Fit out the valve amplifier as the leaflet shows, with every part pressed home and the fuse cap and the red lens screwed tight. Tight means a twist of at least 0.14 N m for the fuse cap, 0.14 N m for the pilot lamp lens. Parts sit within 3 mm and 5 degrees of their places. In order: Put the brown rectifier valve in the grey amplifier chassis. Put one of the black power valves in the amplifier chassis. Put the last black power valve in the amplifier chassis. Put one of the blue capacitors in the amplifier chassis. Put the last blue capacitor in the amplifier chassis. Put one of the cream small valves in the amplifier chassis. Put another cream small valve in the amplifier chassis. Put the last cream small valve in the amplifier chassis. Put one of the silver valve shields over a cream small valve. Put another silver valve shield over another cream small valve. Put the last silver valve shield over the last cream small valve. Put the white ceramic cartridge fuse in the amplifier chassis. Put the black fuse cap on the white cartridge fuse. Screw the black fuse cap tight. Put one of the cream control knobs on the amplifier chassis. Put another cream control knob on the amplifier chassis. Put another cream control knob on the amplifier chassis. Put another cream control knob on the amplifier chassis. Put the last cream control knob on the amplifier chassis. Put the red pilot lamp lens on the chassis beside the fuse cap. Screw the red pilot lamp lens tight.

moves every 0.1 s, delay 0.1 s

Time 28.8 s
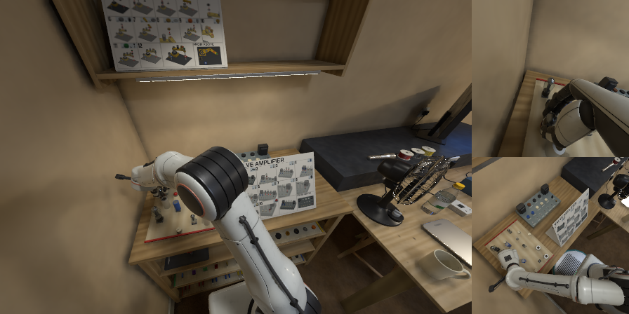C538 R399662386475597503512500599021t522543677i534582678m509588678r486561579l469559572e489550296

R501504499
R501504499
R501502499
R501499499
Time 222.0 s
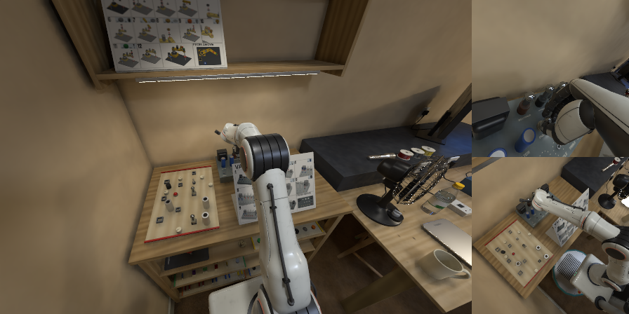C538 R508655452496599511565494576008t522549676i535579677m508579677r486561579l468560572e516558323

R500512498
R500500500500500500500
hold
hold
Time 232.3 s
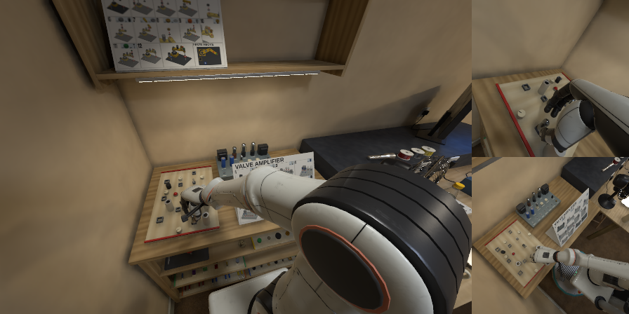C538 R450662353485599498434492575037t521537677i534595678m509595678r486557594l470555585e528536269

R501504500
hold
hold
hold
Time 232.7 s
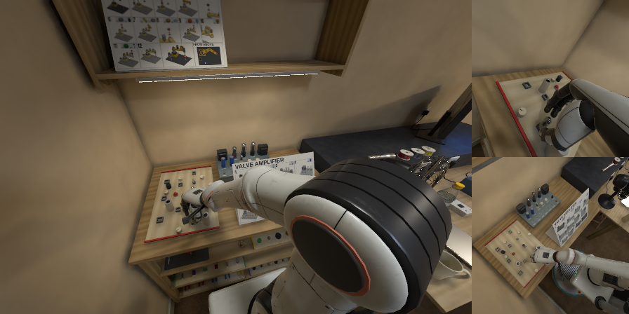C538 R450665354485599498434491575037t521537677i534595679m509595678r486557594l470555585e527536270

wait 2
Rt500507500i500493500m500495500
hold
Rt500506500i500493500m500495500
Rt500505500i500493500m500495500
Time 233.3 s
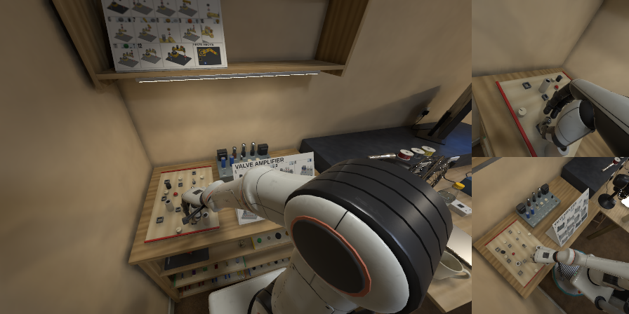C538 R450664354485599498434491575025t521543677i534589679m509591678r486557594l470555585e527536270

Rt500505500i500493500m500495500
Rt500505500i500493500m500495500
Rt500505500i500493500m500495500
Rt500500499i500498499m500495500
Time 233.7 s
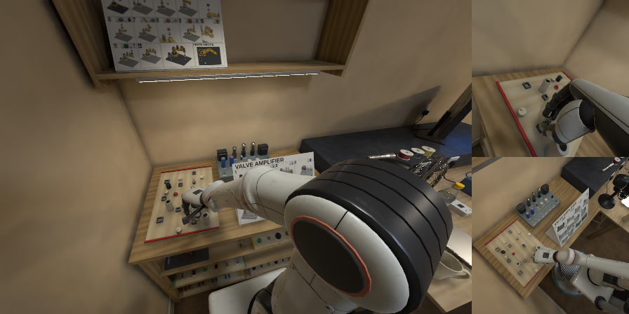C538 R450664354485599498434491575014t521548677i534582679m509585678r486557594l470555585e527536270

Rt500502500i499496499m500499500
Rt500507498i499495498m500499499r500500499l501500499
Rr500500496l501501496
Rt501507498i499496499
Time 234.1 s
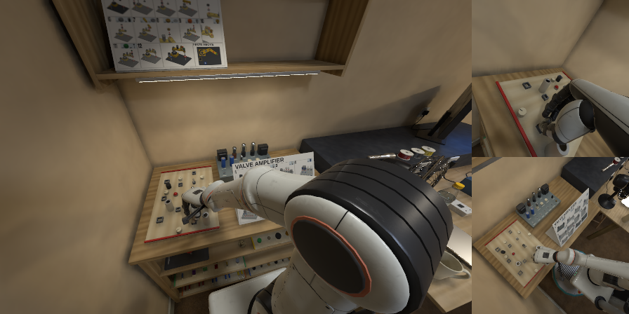C538 R450664354485599498434491575013t521547677i534580679m509583678r486557594l470555585e527536270

Rm500498499r500500496l500500496
Rr500501496l500501497
Rt501505499
Rt502511497i499493498m500495498
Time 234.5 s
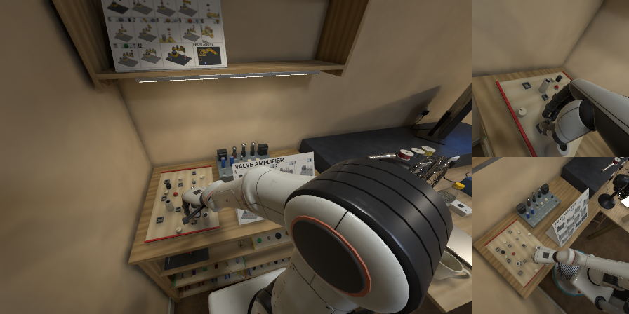C538 R450664354485599498434491575012t521548677i534580679m509584678r486558588l470557579e527536270

R501498500t503520494i498489496m500491496r500501498l500500498
R501497500t504529489i497485494m499488494r500501497l500501497
R501495500m499488494r500501496l500501497
R500493500t504529490r500501496l500501497
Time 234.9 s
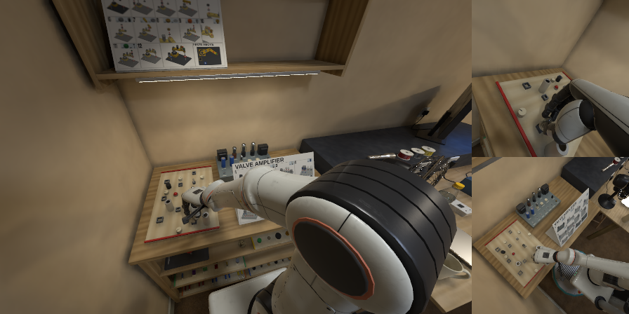C538 R450664354485599498434491575010t521550677i535579679m509582678r486559585l470557577e528536270

R500490500t504525491i496487495m500489495r499501496l500501497
R500484500t503523492
R500477501m500490496r499502498l500501498
R500472505500501500500i497487495m499490496
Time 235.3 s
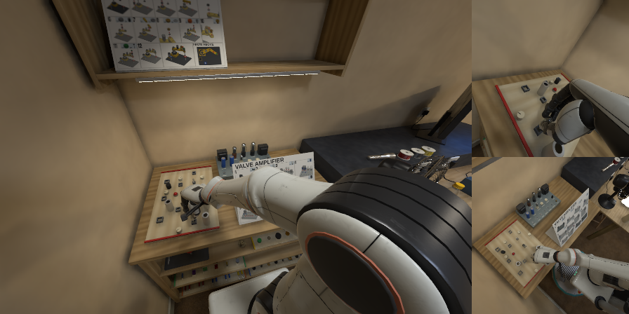C538 R449658354485599499434491575009t521550676i534579679m509582677r485560581l469559573e530536267

R499469514500504500500t504527491i497485495m499488495
R498468522500506500500t505530489i496484494m499487494
R498470528500508500500t505532487i496482493m499485493
R498475531500510500500t505531488i496483493m499486493r500500499
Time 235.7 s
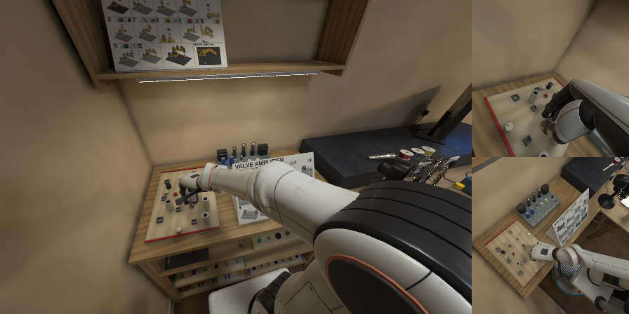C538 R449647359485599500438491578009t521551676i535579679m509582678r485561580l469560572e532536263

R499483535500512499500t504524491i497486494m500489495r500501499
R501491536500513499500t504526490i495486494m500487494
R502495537501514500500t505530489i495484494m500486494
R503496537501515500500t505531488i495483493m500485493
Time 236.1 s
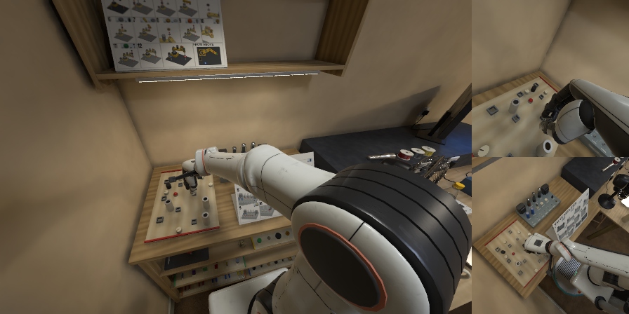C538 R448639376485599501454492589008t521551676i535578678m508582677r486561579l469560572e529536268

R503496538501516500500
R505497538501516500500
R507497536502515499500t504531488
R513497535502515499500
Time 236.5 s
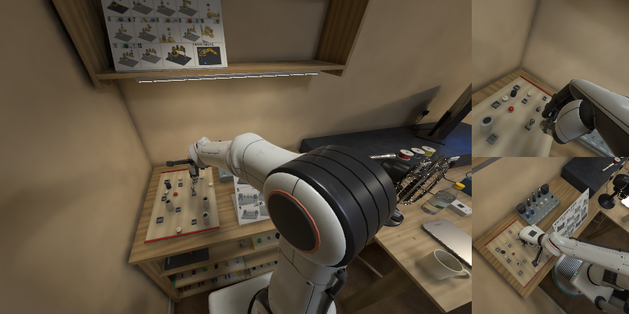C538 R448637390486599504476492597008t522552676i535579679m509583678r486562579l469560572e522536276

R522498531501515500500
R530499528501515500500
R535499527501515499500
R536498527501515499500
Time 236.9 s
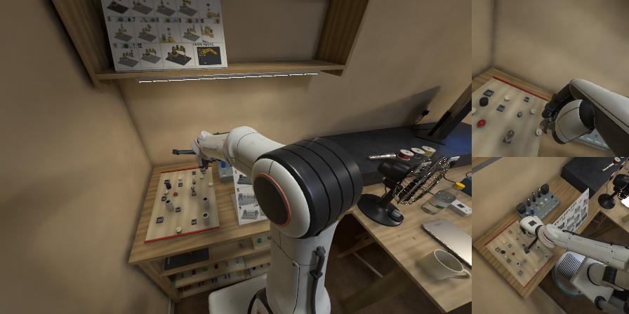C538 R458636404487599508498492600008t522552676i535579679m509583678r486562579l469560572e519537282

R536499528501516499500
R535499528501516499500
R535499527501515499500
R535499526501515499500
